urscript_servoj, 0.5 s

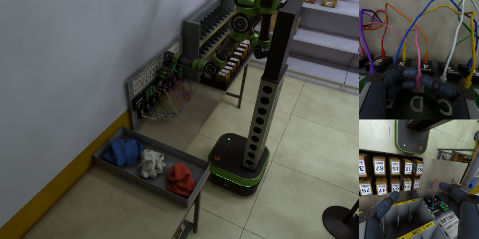R joints 39 -17 142 -1 -108 -138, 299 -322 364, 10 47 -88, -24 87 43, 80, tips 0 -49 146, 12 48 147, -12 48 147. L joints -2 18 72 -37 -86 -84, 603 263 185, 12 -5 -99, 0 100 -5, 4, tips 0 10 128, 12 -10 131, -12 -11 130. Torso joints 811. Base. Camera -375 1806 1490, 35 -65 -67, -88 -48 1
servoj([0.6765, -0.2908, 2.4800, -0.0132, -1.8769, -2.4008]) # right
rq_move(93) # right
set_thumb([0.000, -0.049, 0.146]) # right
set_index([0.012, 0.048, 0.147]) # right
set_middle([-0.012, 0.048, 0.147]) # right
servoj([-0.0347, 0.3184, 1.2493, -0.6520, -1.4935, -1.4634]) # left
rq_move(248) # left
set_thumb([0.000, 0.010, 0.128]) # left
set_index([0.012, -0.010, 0.131]) # left
set_middle([-0.012, -0.011, 0.130]) # left
set_torso([0.811])
set_base([0.000, 0.000, 0.0000])

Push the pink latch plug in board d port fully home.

servoj([0.6693, -0.2853, 2.4746, -0.0168, -1.8786, -2.3956]) # right
servoj([-0.0344, 0.3570, 1.1903, -0.6558, -1.4778, -1.4506]) # left
rq_move(255) # left
set_thumb([0.000, 0.000, 0.121]) # left
set_index([0.012, -0.001, 0.126]) # left
set_middle([-0.012, -0.004, 0.126]) # left
set_base([0.000, 0.000, 0.0003])
